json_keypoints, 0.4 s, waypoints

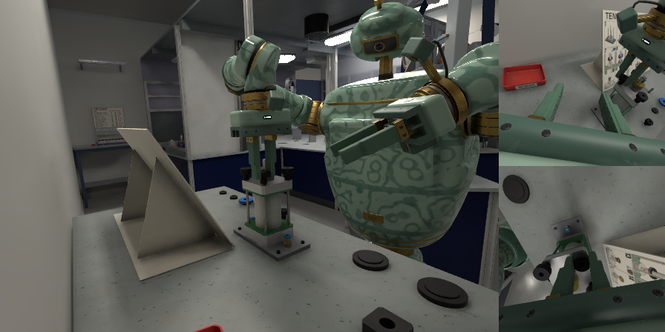R 535 -55 1018, 0 1 -100, 98 -21 0, 22. L 537 118 1070, 61 -67 -43, -74 -68 0, 56. Base. Camera 893 317 1125, -64 -74 -18, -75 66 -5
{"right": {"points": [535.7, -56.3, 1137.8, 514.8, -50.3, 1017.9, 555.9, -59.3, 1017.7]}, "left": {"points": [463.2, 198.2, 1121.8, 508.8, 92.7, 1070.5, 564.5, 144.0, 1070.4]}, "base": [0.0, 0.0, 0.000]}

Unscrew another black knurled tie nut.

{"right": {"points": [534.7, -57.2, 1138.3, 528.3, -62.4, 1018.2, 543.1, -48.9, 1018.5]}, "left": {"points": [463.3, 197.7, 1121.8, 508.8, 92.2, 1070.5, 564.6, 143.6, 1070.4]}}
